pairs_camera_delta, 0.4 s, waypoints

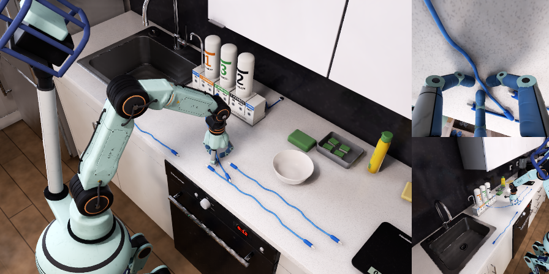R 41 81 1573, 0 71 71, 70 50 -50, 22, tips 0 -19 132, 17 10 132, -16 10 132. Base. Camera 2080, 0 -71 -71

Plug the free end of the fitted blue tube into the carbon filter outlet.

position x=-1 y=+3 z=+3 rotation rx=+0.0 ry=-0.1 rz=-0.1 grip=-7 thumb thumb_x=+0 thumb_y=+4 thumb_z=+1 index index_x=-4 index_y=-2 index_z=+1 middle middle_x=+3 middle_y=-2 middle_z=+1 | base forward=+0 left=+0 turn_left=+0.0
